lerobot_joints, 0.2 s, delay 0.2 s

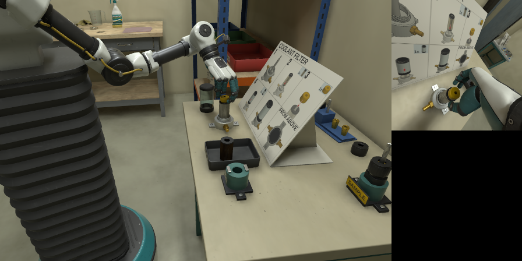R joints 35 -12 66 -46 -94 76, 562 -227 117, 0 1 -100, 25 -97 -1, 42, tips 14 18 124, 24 75 126, 6 75 125, -10 42 58, -22 40 53. Torso joints 461. Base. Camera 110 -951 491, 36 78 -52, 90 -43 -2
{"j1.pos": 35.4, "j2.pos": -12.3, "j3.pos": 65.8, "j4.pos": -46.5, "j5.pos": -93.7, "j6.pos": 75.6, "grip.pos": 44, "thumb_x.pos": 14.1, "thumb_y.pos": 17.5, "thumb_z.pos": 124.3, "index_x.pos": 24.4, "index_y.pos": 75.2, "index_z.pos": 125.7, "middle_x.pos": 5.6, "middle_y.pos": 74.8, "middle_z.pos": 125.4, "ring_x.pos": -10.4, "ring_y.pos": 41.8, "ring_z.pos": 58.2, "little_x.pos": -22.2, "little_y.pos": 40.4, "little_z.pos": 52.6, "t1.pos": 460.6, "forward.pos": 0.0, "left.pos": 0.0, "turn_left.pos": 0.0}

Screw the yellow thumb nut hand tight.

{"j1.pos": 24.6, "j2.pos": -6.5, "j3.pos": 89.0, "j4.pos": -19.8, "j5.pos": -79.1, "j6.pos": 20.3, "grip.pos": 46, "thumb_x.pos": 14.1, "thumb_y.pos": 16.4, "thumb_z.pos": 124.2, "index_x.pos": 24.3, "index_y.pos": 76.3, "index_z.pos": 125.9, "middle_x.pos": 6.6, "middle_y.pos": 76.5, "middle_z.pos": 125.6, "ring_x.pos": -10.4, "ring_y.pos": 40.4, "ring_z.pos": 65.3, "little_x.pos": -21.0, "little_y.pos": 38.6, "little_z.pos": 57.7, "t1.pos": 460.6, "forward.pos": 0.0, "left.pos": 0.0, "turn_left.pos": 0.0}
